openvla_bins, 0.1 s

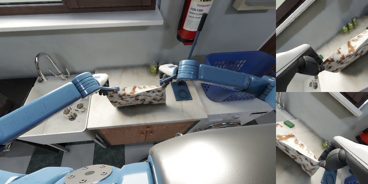R 158 -51 802, -2 56 83, -25 -81 53, 0, tips 12 56 176, 25 71 178, 5 76 180, -18 70 173, -39 73 155. L -190 9 750, 0 56 83, 9 82 -56, 0, tips 18 -70 174, 25 -81 180, 4 -70 178, -18 -70 172, -40 -73 155. Camera 1791, 0 -57 -82

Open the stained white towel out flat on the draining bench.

134 126 112 127 132 134 0 128 128 128 128 128 128 128 128 128 128 128 128 128 128 128 133 121 118 128 128 128 0 128 128 128 128 128 128 128 128 128 128 128 128 128 128 128
